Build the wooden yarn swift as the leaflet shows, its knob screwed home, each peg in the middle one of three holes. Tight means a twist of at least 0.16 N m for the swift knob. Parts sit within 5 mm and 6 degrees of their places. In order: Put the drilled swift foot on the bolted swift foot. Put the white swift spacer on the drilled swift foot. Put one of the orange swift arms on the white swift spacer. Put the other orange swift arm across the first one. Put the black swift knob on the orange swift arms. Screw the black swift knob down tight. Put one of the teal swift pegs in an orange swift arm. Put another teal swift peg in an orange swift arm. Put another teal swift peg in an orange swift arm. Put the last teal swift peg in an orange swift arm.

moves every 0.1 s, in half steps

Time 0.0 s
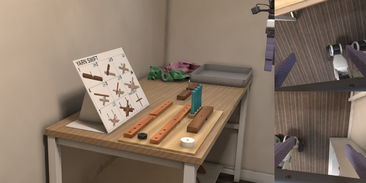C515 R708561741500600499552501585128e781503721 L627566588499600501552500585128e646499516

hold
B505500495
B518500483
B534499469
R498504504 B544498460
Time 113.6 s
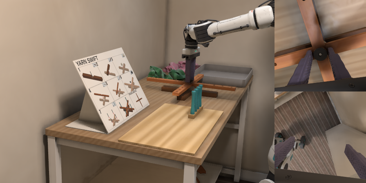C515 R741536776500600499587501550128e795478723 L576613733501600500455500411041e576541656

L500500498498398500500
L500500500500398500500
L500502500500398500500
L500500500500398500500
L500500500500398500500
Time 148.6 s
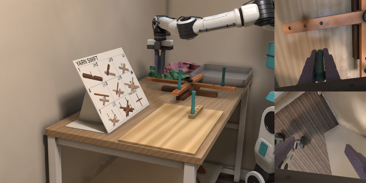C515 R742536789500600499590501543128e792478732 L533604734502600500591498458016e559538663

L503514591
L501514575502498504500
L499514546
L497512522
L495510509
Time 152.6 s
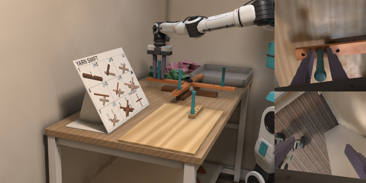C515 R742536789500600499590501543128e792478732 L533613751501600501591499459033e571538684

L488482468
L480482443
L477484421e452500410
L473484408
L473486402
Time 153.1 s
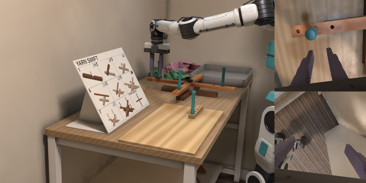C515 R742536789500600499590501543128e792478732 L528609737500600501591500460033e560539664

L475486400
L482486399498500500504
L494486399
L506486398
L516486397500500498500
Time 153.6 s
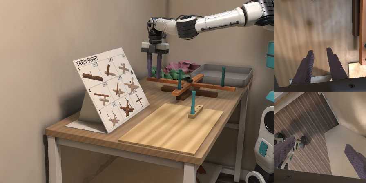C515 R742536789499600499590501543128e792478732 L524604707500600501591501459033e555535636

L524486398500500498504
L532486401500500498497
L537486406
L543486408
L545486409
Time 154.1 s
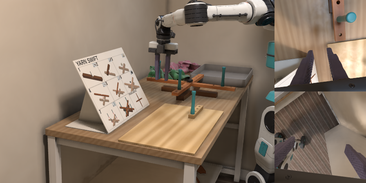C515 R742536789500600499590501543128e792478732 L533600680500600501591501459034e559518608

L547486409e543426427
L549486407e550432431
L549486407
L551486407
L551488407
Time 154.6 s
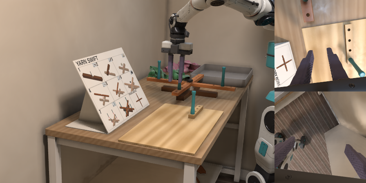C515 R742536789500600499590501543128e792478732 L547596654500600501591501460034e574497589

L549490409498500498504
L547494409
L544496415
L539496426e572472468
L529500445500500500504
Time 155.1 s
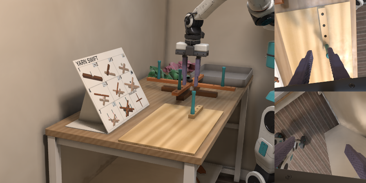C515 R742536789500600499590501543128e792478732 L559594631500600501591500460038e596484578

L516508468
L506512485
hold
hold
L500498500498498500503
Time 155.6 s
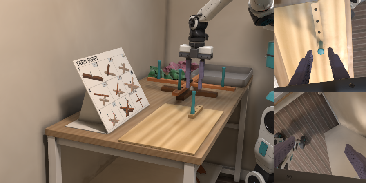C515 R742536789500600499590501543128e792478732 L561596626500600501591500460038e599483577

hold
hold
hold
L500500500500500500503
L500500500500500500494
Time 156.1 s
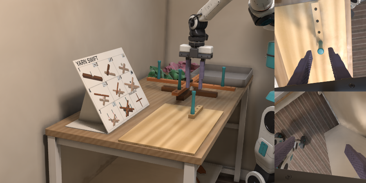C515 R742536789500600499590501543128e792478732 L561596626500600500592500460041e599483577

hold
hold
L500526500
L502550498
L502566498
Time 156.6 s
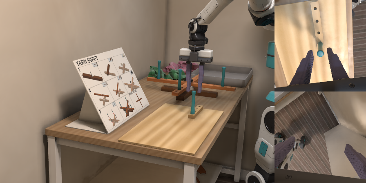C515 R742536789499600499590501543128e792478732 L562600626501600500592500460035e595485578

L502570500
L502572500500502500500e454536513
L500568498e460538511
L500554500
L500538502
